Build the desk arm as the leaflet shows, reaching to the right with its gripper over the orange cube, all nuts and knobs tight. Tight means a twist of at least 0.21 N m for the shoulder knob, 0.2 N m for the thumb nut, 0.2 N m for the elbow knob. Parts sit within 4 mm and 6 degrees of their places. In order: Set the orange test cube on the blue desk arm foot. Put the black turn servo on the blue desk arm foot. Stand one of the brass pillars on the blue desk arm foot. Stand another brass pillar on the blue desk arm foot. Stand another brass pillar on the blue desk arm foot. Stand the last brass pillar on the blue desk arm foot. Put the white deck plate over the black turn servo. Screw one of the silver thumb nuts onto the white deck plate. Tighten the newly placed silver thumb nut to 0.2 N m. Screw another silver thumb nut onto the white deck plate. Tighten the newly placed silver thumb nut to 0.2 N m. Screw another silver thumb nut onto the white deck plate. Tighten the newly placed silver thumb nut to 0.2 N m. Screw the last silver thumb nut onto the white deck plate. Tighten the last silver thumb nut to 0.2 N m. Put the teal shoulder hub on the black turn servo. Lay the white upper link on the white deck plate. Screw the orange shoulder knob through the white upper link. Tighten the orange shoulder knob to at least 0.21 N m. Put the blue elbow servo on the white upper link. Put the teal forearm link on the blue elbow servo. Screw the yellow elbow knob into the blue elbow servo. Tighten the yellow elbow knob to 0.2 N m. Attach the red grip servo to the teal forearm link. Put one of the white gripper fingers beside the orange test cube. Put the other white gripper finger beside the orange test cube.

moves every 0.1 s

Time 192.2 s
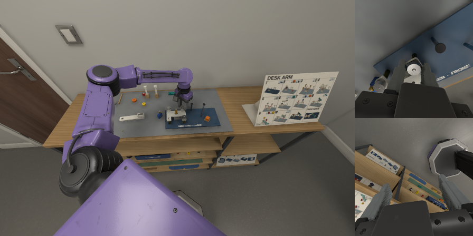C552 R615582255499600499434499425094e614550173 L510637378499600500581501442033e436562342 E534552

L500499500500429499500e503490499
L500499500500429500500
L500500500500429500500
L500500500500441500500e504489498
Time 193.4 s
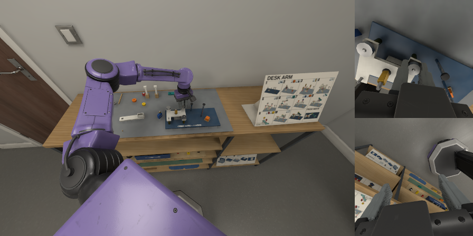C552 R615582255499600499434499425094e614550173 L510637379500600499596500529023e438557341 E534552

L499500500500569500500
L499500500500572500500e494515502
L499500500500573500500
L499500500500573500500e495513501
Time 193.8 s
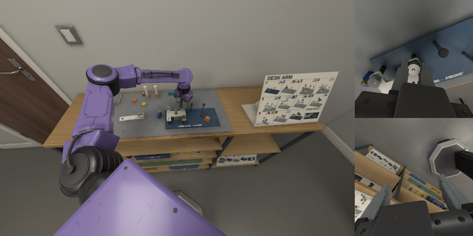C552 R615583255499600499434499425094e614550173 L510637378500600500579500439023e436561342 E534552

L499500500500573500500
L499499500500573500500e496514501
L499499500500573500500
L499500500500573500500
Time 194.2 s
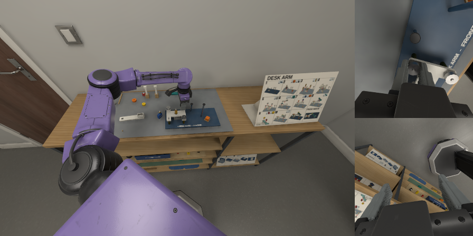C552 R615583255499600499434499425094e614550173 L509637378500600500503500400023e435566342 E534552

L499500500500573500500e499511501
L499500500500573500500
L499500500500573500500
L499500500501573500500e497511500
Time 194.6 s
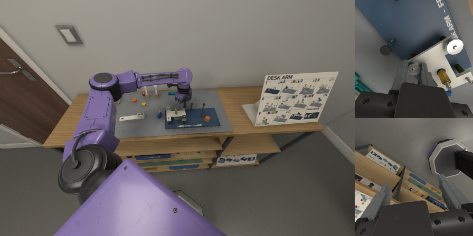C552 R615583255499600499434499425094e614550173 L509637378500600501425500434023e434569342 E534552

L499500500501573500500
L499499500501573500500
L499499500501573500500e498509500
L499499500500573500500
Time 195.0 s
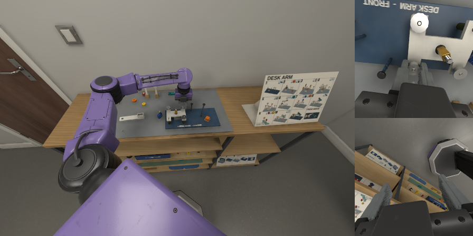C552 R615583255499600499434499425094e614550173 L508637379500600501400500504023e434572342 E534552

L499499500500574500500
Re500499500 L499499500500561500500e499509500
L499499500500538500500
hold
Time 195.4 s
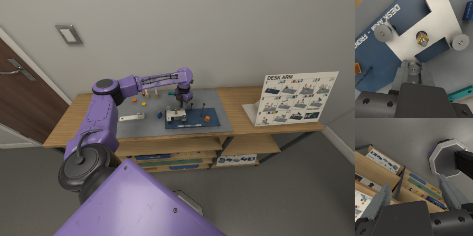C552 R615582255499600499434499425094e614550173 L508637380501600500428500569024e434575342 E534552

hold
hold
L499499500501502500514
L499499500501501500510
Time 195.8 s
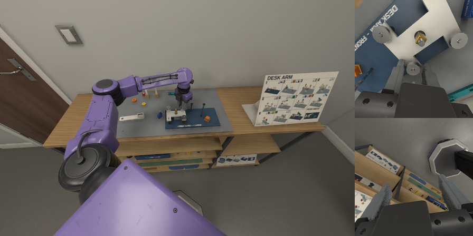C552 R615582255499600499434499425094e614550173 L508637380501600501431500572038e434576342 E534552

L500500500
hold
L501498500
L501486500
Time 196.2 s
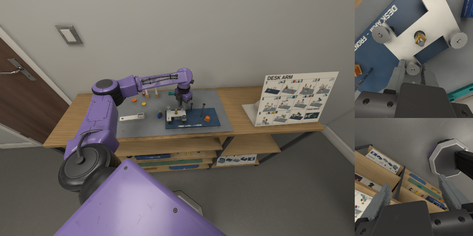C552 R615582255499600499434499425094e614550173 L508637380501600501431500572034e434575342 E534552

L499471500500499500508
L489460502500493500500
L476458505500485500500
L458471508499474500500
